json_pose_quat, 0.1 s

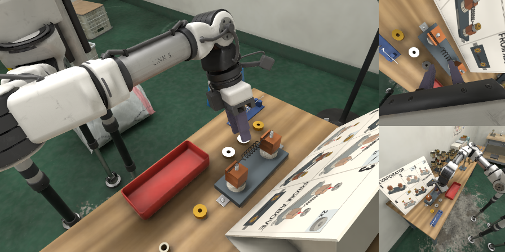R 688 161 110, 33 -7 -94, 79 -52 32, 34. Camera 870 -199 527, -48 53 -70, 80 60 -10
{"arm": {"position": [0.688, 0.161, 0.110], "rotation": [0.111, 0.862, 0.478, 0.131], "gripper": 0.034}}

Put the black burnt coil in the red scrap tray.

{"arm": {"position": [0.698, 0.159, 0.111], "rotation": [0.116, 0.820, 0.547, 0.124]}}
